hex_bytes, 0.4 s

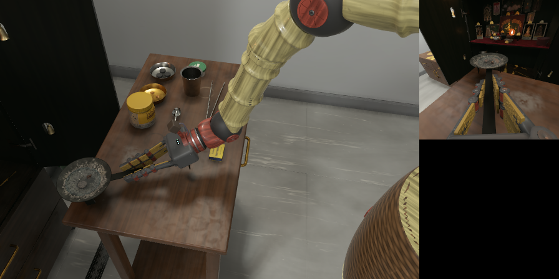R -195 725 520, -89 37 -27, -29 0 96, 18. Camera 1689, 1 75 66, 100 -1 0

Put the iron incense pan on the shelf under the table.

8268057EC800800800FF9
